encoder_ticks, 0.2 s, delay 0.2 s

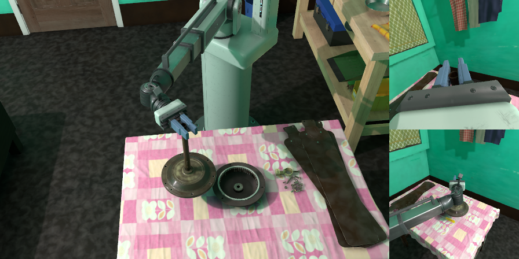R joints -20 96 74 162 -94 59 -82, 780 467 361, 20 98 0, 98 -20 0, 21. Camera 1347 1048 1252, -48 -48 -74, -66 75 -5
1818,3145,74,162,979,2716,1110,21

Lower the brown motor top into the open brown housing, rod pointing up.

1743,3152,60,147,953,2638,1131,0
